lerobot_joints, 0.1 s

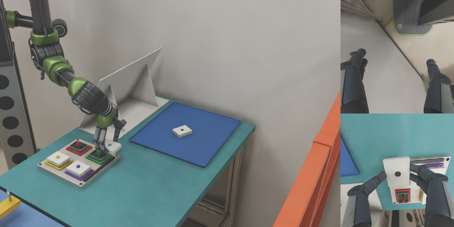R joints 73 -11 102 38 -105 74, 228 -471 946, 0 0 -100, -78 -63 0, 45, tips 0 -30 144, 12 32 147, -12 32 146. L joints -4 -49 124 0 -108 -1, 99 220 945, 12 -1 -99, -99 9 -12, 126, tips 0 75 145, 12 -74 147, -12 -74 147. Torso joints 832. Base. Camera 74 -1545 1695, 29 81 -50, 94 -33 1
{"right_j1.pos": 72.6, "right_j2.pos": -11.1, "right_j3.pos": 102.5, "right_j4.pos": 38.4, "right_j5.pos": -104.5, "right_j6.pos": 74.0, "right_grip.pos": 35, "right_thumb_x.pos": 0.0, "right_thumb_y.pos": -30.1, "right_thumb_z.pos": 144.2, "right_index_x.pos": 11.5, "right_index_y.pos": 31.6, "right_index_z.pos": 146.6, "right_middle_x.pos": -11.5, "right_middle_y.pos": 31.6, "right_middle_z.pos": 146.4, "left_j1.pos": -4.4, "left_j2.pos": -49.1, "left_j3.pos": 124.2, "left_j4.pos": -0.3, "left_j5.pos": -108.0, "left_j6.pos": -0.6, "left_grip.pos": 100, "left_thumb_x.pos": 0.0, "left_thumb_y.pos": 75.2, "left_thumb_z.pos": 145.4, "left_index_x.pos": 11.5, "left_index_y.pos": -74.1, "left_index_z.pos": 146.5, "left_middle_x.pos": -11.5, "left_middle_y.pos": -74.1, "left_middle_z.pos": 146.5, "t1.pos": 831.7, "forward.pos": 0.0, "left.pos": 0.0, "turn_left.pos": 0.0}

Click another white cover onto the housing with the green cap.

{"right_j1.pos": 77.1, "right_j2.pos": -15.7, "right_j3.pos": 104.8, "right_j4.pos": 36.7, "right_j5.pos": -105.6, "right_j6.pos": 69.0, "right_grip.pos": 23, "right_thumb_x.pos": 0.0, "right_thumb_y.pos": -4.1, "right_thumb_z.pos": 135.3, "right_index_x.pos": 11.5, "right_index_y.pos": 6.7, "right_index_z.pos": 139.6, "right_middle_x.pos": -11.5, "right_middle_y.pos": 6.7, "right_middle_z.pos": 139.4, "left_j1.pos": -4.5, "left_j2.pos": -49.1, "left_j3.pos": 124.2, "left_j4.pos": -0.3, "left_j5.pos": -108.0, "left_j6.pos": -0.6, "left_grip.pos": 100, "left_thumb_x.pos": 0.0, "left_thumb_y.pos": 75.2, "left_thumb_z.pos": 145.4, "left_index_x.pos": 11.5, "left_index_y.pos": -74.1, "left_index_z.pos": 146.5, "left_middle_x.pos": -11.5, "left_middle_y.pos": -74.1, "left_middle_z.pos": 146.5, "t1.pos": 831.7, "forward.pos": 0.1, "left.pos": -0.1, "turn_left.pos": 0.0}
